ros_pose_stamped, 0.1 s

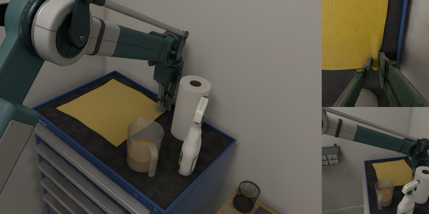R 1031 200 986, 0 1 -100, 100 2 0, 22. Camera 135 -390 1776, 67 44 -60, 63 -77 13
pose: {position: {x: 1.0311, y: 0.2000, z: 0.9855}, orientation: {x: -0.699, y: -0.715, z: -0.001, w: 0.003}}
gripper: {position: 0.0216}

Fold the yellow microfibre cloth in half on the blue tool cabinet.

pose: {position: {x: 1.0266, y: 0.1996, z: 0.9835}, orientation: {x: -0.699, y: -0.715, z: -0.001, w: -0.002}}
gripper: {position: 0.0138}
